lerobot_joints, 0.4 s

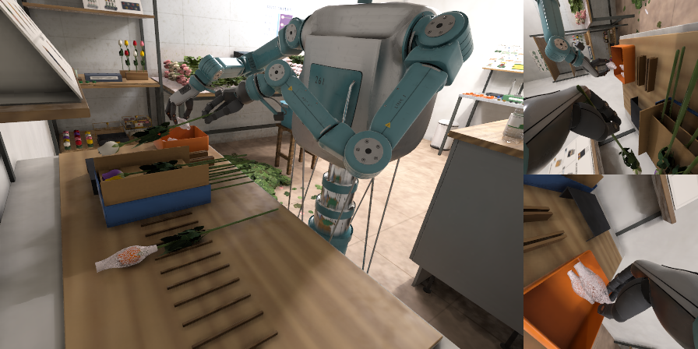R joints 7 66 -13 121 27 -70 31, 439 -432 919, 1 -35 -94, 100 3 0, 16, tips 15 29 125, 21 61 126, 4 59 125. L joints 42 6 -59 114 12 -65 -41, 463 -106 1010, 82 -8 -56, 9 100 0, 0, tips 15 -43 123, 23 -49 125, 4 -48 125. Torso joints 338. Base. Camera 767 604 1219, -51 -74 -43, -84 54 7
{"right_j1.pos": 6.5, "right_j2.pos": 66.0, "right_j3.pos": -13.2, "right_j4.pos": 121.1, "right_j5.pos": 26.8, "right_j6.pos": -70.4, "right_j7.pos": 30.8, "right_grip.pos": 17, "right_thumb_x.pos": 15.0, "right_thumb_y.pos": 28.8, "right_thumb_z.pos": 124.8, "right_index_x.pos": 21.1, "right_index_y.pos": 60.6, "right_index_z.pos": 126.5, "right_middle_x.pos": 4.5, "right_middle_y.pos": 59.4, "right_middle_z.pos": 125.2, "left_j1.pos": 42.0, "left_j2.pos": 6.1, "left_j3.pos": -59.1, "left_j4.pos": 114.1, "left_j5.pos": 11.7, "left_j6.pos": -65.4, "left_j7.pos": -40.5, "left_grip.pos": 0, "left_thumb_x.pos": 14.7, "left_thumb_y.pos": -43.3, "left_thumb_z.pos": 122.8, "left_index_x.pos": 22.7, "left_index_y.pos": -49.4, "left_index_z.pos": 124.8, "left_middle_x.pos": 4.3, "left_middle_y.pos": -48.5, "left_middle_z.pos": 124.6, "t1.pos": 337.7, "forward.pos": 0.0, "left.pos": 0.0, "turn_left.pos": 0.0}

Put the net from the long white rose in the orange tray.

{"right_j1.pos": -3.8, "right_j2.pos": 64.6, "right_j3.pos": -14.2, "right_j4.pos": 115.9, "right_j5.pos": 17.4, "right_j6.pos": -60.0, "right_j7.pos": 35.9, "right_grip.pos": 2, "right_thumb_x.pos": 16.4, "right_thumb_y.pos": 42.5, "right_thumb_z.pos": 121.4, "right_index_x.pos": 20.9, "right_index_y.pos": 50.7, "right_index_z.pos": 123.6, "right_middle_x.pos": 4.6, "right_middle_y.pos": 56.4, "right_middle_z.pos": 124.3, "left_j1.pos": 41.9, "left_j2.pos": 5.8, "left_j3.pos": -59.2, "left_j4.pos": 113.9, "left_j5.pos": 11.1, "left_j6.pos": -65.9, "left_j7.pos": -40.3, "left_grip.pos": 0, "left_thumb_x.pos": 15.7, "left_thumb_y.pos": -47.3, "left_thumb_z.pos": 120.8, "left_index_x.pos": 20.7, "left_index_y.pos": -45.4, "left_index_z.pos": 122.8, "left_middle_x.pos": 4.6, "left_middle_y.pos": -46.1, "left_middle_z.pos": 123.2, "t1.pos": 337.8, "forward.pos": 0.0, "left.pos": 0.0, "turn_left.pos": 0.0}
